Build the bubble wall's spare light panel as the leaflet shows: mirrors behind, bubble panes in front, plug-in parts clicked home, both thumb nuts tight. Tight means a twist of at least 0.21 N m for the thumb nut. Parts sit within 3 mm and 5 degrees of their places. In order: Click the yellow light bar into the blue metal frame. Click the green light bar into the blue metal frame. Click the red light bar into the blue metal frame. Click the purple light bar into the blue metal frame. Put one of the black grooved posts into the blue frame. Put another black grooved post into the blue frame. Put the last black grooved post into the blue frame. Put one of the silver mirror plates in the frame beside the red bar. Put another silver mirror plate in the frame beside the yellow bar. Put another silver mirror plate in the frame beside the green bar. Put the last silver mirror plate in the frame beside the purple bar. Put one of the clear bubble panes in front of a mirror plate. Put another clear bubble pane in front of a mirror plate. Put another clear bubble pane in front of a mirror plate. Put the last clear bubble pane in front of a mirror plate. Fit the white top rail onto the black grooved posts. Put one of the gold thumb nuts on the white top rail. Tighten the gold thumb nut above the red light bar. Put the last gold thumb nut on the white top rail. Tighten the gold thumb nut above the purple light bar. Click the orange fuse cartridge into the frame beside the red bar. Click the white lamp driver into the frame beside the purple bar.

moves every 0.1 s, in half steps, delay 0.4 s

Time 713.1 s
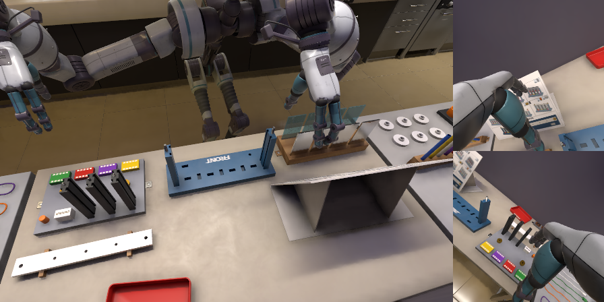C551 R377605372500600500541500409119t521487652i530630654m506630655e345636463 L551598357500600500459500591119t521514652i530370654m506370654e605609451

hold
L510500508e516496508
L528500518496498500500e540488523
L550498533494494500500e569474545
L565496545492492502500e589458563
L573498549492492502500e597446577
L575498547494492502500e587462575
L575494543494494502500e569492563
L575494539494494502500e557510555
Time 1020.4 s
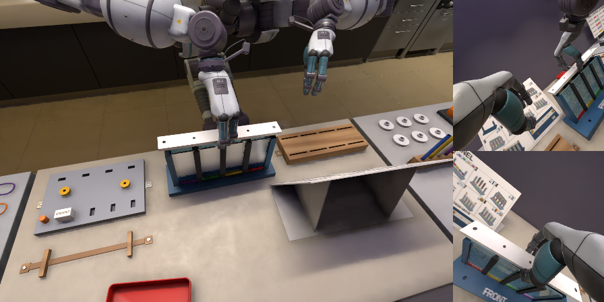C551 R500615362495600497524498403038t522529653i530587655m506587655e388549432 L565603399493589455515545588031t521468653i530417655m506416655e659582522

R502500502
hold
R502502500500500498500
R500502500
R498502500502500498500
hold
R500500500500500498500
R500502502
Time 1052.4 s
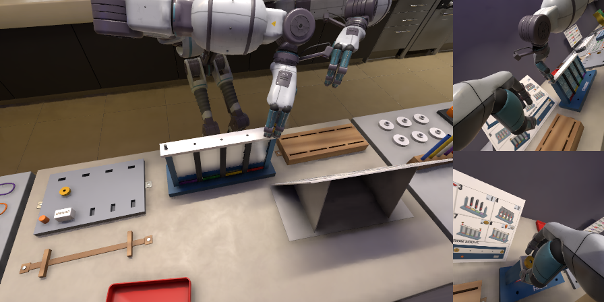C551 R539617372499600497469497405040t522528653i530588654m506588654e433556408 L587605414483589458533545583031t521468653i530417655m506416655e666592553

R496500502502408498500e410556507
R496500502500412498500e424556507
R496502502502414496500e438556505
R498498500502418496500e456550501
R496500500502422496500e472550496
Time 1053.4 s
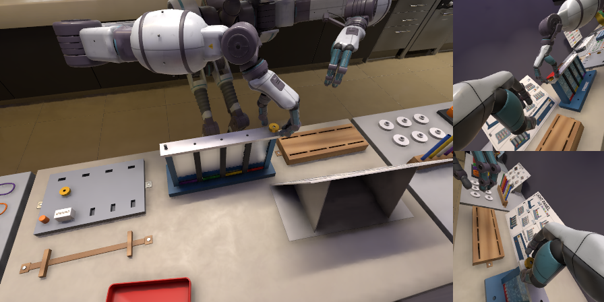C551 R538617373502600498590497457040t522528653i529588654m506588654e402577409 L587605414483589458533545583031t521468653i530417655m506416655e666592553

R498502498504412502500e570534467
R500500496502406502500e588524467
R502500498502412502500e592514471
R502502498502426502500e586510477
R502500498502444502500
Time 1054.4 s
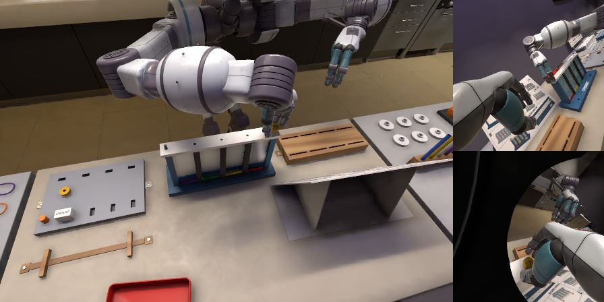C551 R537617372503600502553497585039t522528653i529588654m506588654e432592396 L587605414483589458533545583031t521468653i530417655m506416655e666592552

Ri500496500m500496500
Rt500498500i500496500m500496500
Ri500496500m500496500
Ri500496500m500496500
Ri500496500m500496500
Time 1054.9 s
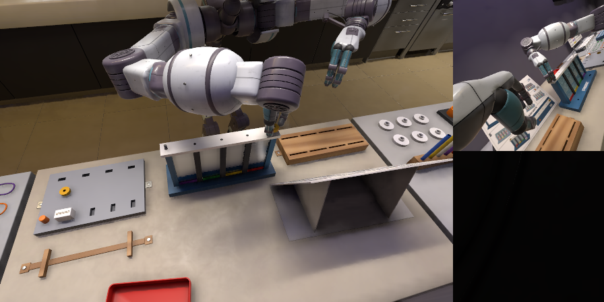C551 R537617372502600503548497588030t522532653i529583654m506583654e434592396 L587605414483589458534545583031t521468653i530417655m506416655e666592552

Ri500496500m500496500
Ri500498500m500496500
Rt500501500i500499500m500501500
R500500498500504500500t500506500i500497499m500500499
R500500498500514500500t501511498i500493498m500498499
R500500500500528500500t501511498
R498500502500542500500t501511497i500491497m500495499
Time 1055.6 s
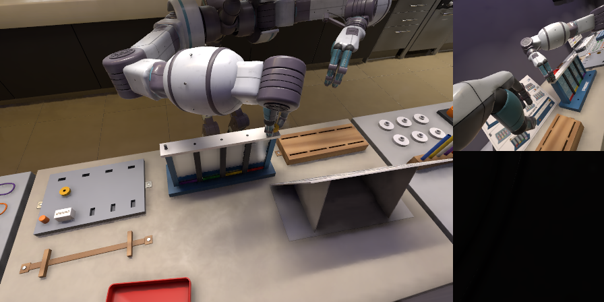C551 R537617372502600503548497587025t522530653i529576655m506576654e434591396 L587605414483589458533545583031t521468653i530417655m506416655e666592553

R498500502500554500500t501512498i500490497e438502511
R500500502500564498500t502513497i500489497m500495498
R500500502500570498500t503515497m500494498
R498500502500572498500m500495498
R500500502500572498500e432484527
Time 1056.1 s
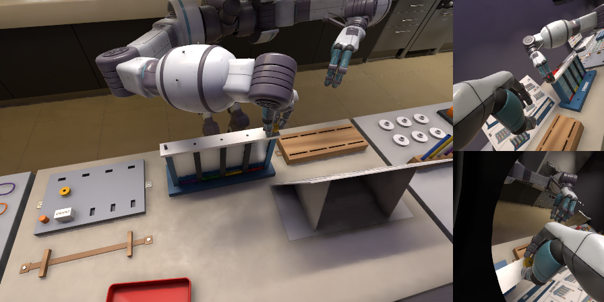C551 R537617372501600502569498573021t520534653i530575654m506576654e424591398 L587605414483589458533545583031t521468653i530417655m506416655e666592553

R500500502500574498500t504515496i499489496e440480527
R500500502498574498500e450470527
R500500504498572498500
R500500504498572498500
R500500504498572498500e486458520
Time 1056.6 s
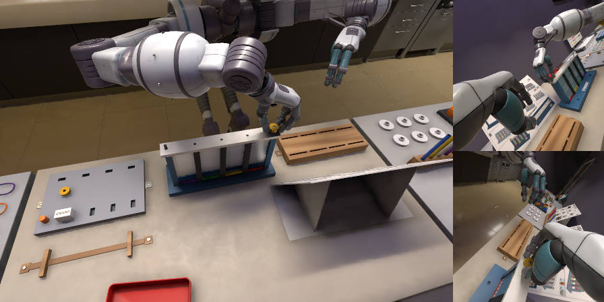C551 R537617372502600501599498515020t520534653i530574655m506575654e408586404 L587605414483589458533545583031t521468653i530417655m506416655e666592553

R500500504498572498500e500460514
R502500502500572500500e516456508
R502500502500574500500e530452504
R502500504498574502500e542452501
R502500504498572502500e554454497
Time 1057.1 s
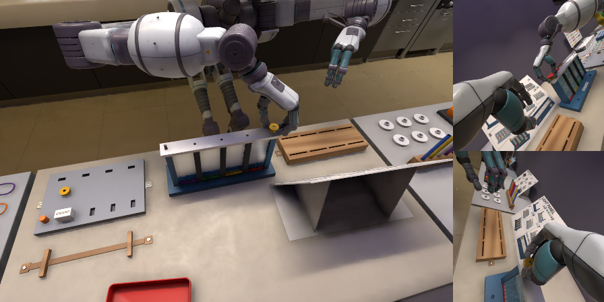C551 R538617372503600499586497449020t520535653i530575655m506576654e402575410 L587605414483589458533545583031t521468653i530417655m506416655e666592553

R504502504498572502500t505513497m501492497e566454495
R504502504500574502500e576454495
R504500504500574504500e582458495
R504500504500568504500e582462495
R504500504500560504500e574470497
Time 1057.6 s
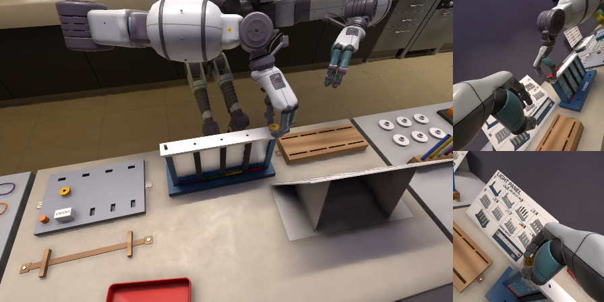C551 R538617372502600498541497409020t520536652i530575655m505576654e410565410 L587605414483589458533545583031t521468653i530417655m506416655e666592552

R504500504500548504500e562486495
R504500504500534504500e544516485
R504500504500522502500e528534478
R504500504500512502500e516530482
Re512516490
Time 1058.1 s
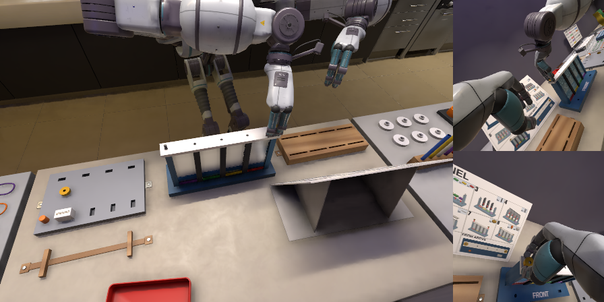C551 R538617371500600497474498403020t522536653i530576655m506576654e431555409 L587605414483589458534545583031t521468653i530417655m506416655e666592552

R506500504
hold
hold
R504500504500500500500t501507498i499493498m500496498
Rt500501500i500499500m500499500
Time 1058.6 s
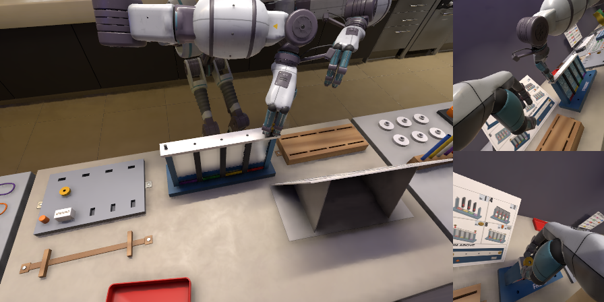C551 R538617371499600497460497408020t522536653i530576655m506576654e435561405 L587605414484589458534545583031t521468653i530417655m506416655e666592552

Rt500499500i500501500m500501500
hold
Rt501499500i500500499m500500499
Rt500498500i500500499m500500499
Rt500495500i500503500m501503500
Rt500492501i500511500m501510500
Rt500494501m501511500
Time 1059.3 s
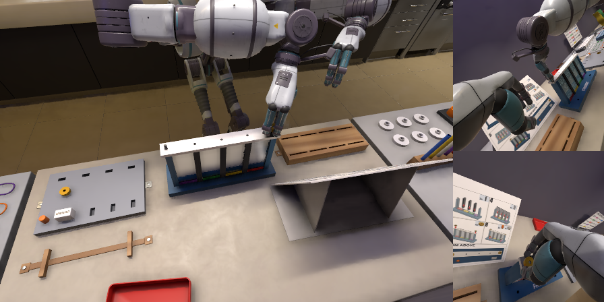C551 R538617371499600497460497408024t522534653i530578655m506579655e435561405 L587605414483589458533545583031t521468653i530417655m506416655e666592553

Rt500498500i500506499m500507499
Ri499500500m499501500
Rm499498500
R500500500500494500500
R500500502500480500500t499500500
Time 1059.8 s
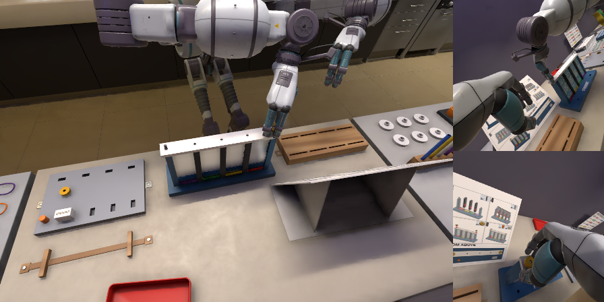C551 R539617372499600497460497408041t522527654i530589655m507589655e435561405 L587605414483589458533545583031t521468653i530417655m506416655e666592553

R500498502500460500500
R498498502500440500500e434522503
R498498502500424498500e416536505
R496500502502410498500e406546509
R496500504502406498500e406554509
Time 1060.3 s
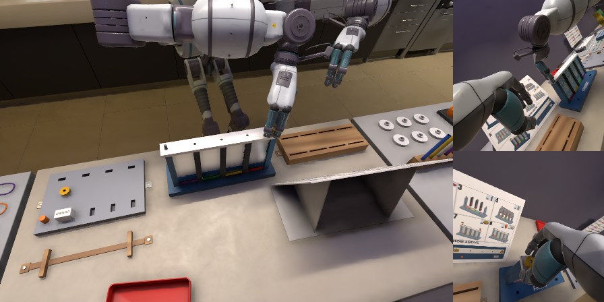C551 R539617372499600497475497403039t521528653i529588655m506588654e431562406 L587605414483589458533545583031t521468653i530417655m506416655e666592553

R496498502500410496500e418540515
R496500502500414496500e432524519
R496500502502418498500e450530511
R498500500502422498500e468540500
R498502496502424496500e484546492
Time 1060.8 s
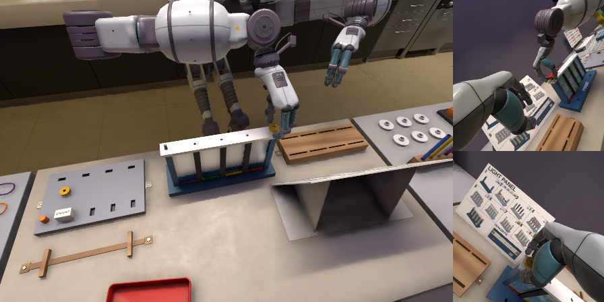C551 R538616373500600497545498411039t521528653i529588655m506588654e413570407 L587605414483589458533545583031t521468653i530417655m506416655e666592553

R496500496502424496500e498546488
R496500498504424498500e514546482
R498500498504420500500e534544474
R500498498502416500500e548540471
R498500498502412500500e566536467
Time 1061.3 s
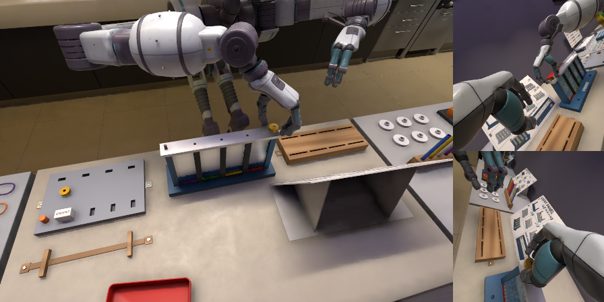C551 R538617373502600498596497473039t521528653i529588655m506588654e402581408 L587605414483589458533545583031t521468653i530417655m506416655e666592553

R498502498502406500500
R500502498502410502500
R502500498502420502500
R500500498502438502500e576506481
R500500498502458504500i500499500e556506489
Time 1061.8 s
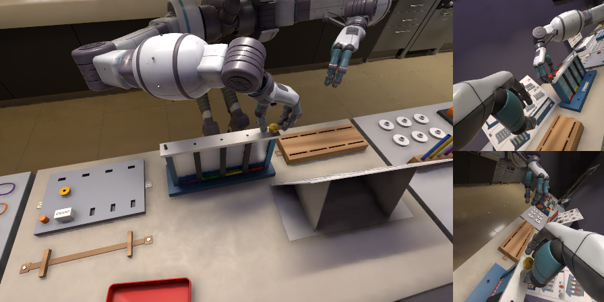C551 R537616372504600500586497550039t521528653i529588655m506588654e416591400 L587605414484589458534545583031t521468653i530417655m506416655e666592553

R500500500500474504500t500503500i500496500m500496500
R500500500500486502500t500504500i500495500m500495500
R500500500500494502500i500494500m500495500
Rt500503500i500494500m500495500
R500500500t500503500i500494500m500495500
